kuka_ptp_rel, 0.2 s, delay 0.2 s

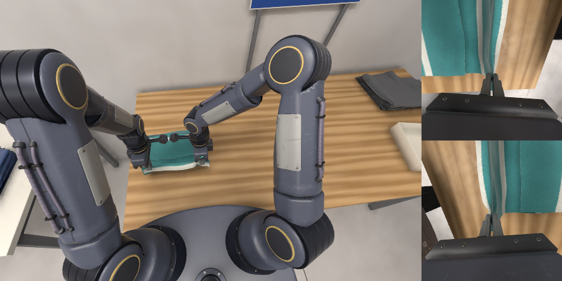R joints -17 50 12 108 -34 45 -32, 368 -19 106, -14 0 -99, 99 -3 -14, 4. L joints -28 41 -32 117 1 35 -90, 372 188 106, -14 1 -99, -99 3 14, 4. Torso joints 579. Base. Head -8 58. Camera 41 -9 779, 52 -7 -85, -14 -99 0

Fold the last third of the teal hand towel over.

R: PTP_REL {A1 1.31, A2 1.73, A3 0.73, A4 -6.12, A5 1.55, A6 5.21, A7 -3.52}
R: GRIP(0.0)
L: PTP_REL {A1 1.01, A2 1.96, A3 0.40, A4 -5.98, A5 0.36, A6 5.49, A7 -0.12}
L: GRIP(0.0)
